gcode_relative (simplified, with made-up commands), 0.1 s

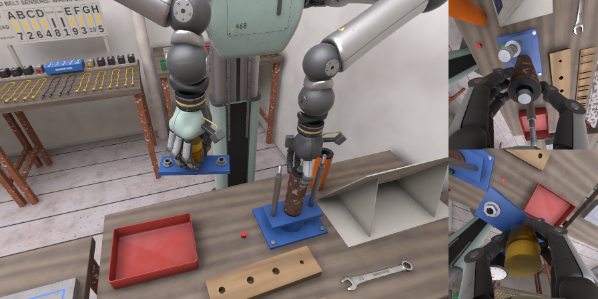R 453 -275 338, -7 -4 -100, 51 -86 0, 37, tips 0 -30 145, 23 9 148, 0 25 146, -23 16 146. L 478 9 226, 0 1 -100, 96 -28 -1, 49, tips 0 36 145, 23 -21 147, 0 -31 146, -23 -22 147. Base. Camera 927 -318 734, -76 19 -62, 26 96 -3

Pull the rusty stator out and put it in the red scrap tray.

T1 G91 G1 X0.0 Y0.0 Z0.0 A0.0 B0.0 C0.0 S22.7
T2 G91 G1 X-0.3 Y0.1 Z2.8 A0.0 B0.0 C0.0 S32.2
T2 M100 (thumb) 0.0 -2.3 -1.2
T2 M100 (index) 0.0 1.8 -0.5
T2 M100 (middle) 0.0 1.2 0.7
T2 M100 (ring) 0.0 2.2 -0.2
